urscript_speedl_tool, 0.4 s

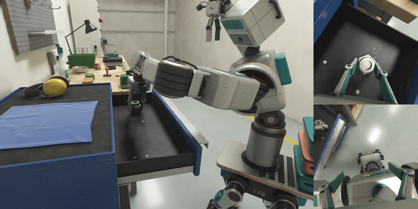R 291 49 1017, 5 100 -3, 52 0 85, 144. L -107 378 909, -16 95 27, 87 0 50, 55. Camera 1248, 0 37 93, 100 -1 0

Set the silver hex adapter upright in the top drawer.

speedl(in_tool([0.000, 0.000, 0.000, 0.00, 0.00, 0.00]), a=5) # right
rq_move(0) # right
speedl(in_tool([-0.006, 0.002, 0.014, -0.01, 0.01, 0.02]), a=5) # left
rq_move(179) # left
